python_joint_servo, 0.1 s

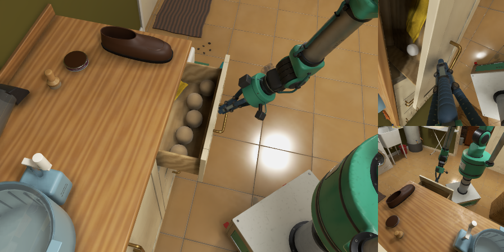R joints -3 -8 82 91 110 30 -120, 549 168 131, 36 49 -79, 36 -86 -36, 2. Torso joints 173. Camera 105 608 1062, 42 -28 -86, -52 -85 2
arm.servo_j([-0.058, -0.148, 1.439, 1.589, 1.926, 0.518, -2.090])
arm.gripper.move(0.002)
torso.move(0.173)

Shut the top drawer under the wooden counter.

arm.servo_j([-0.100, -0.117, 1.449, 1.521, 1.960, 0.525, -2.076])
arm.gripper.move(0.000)
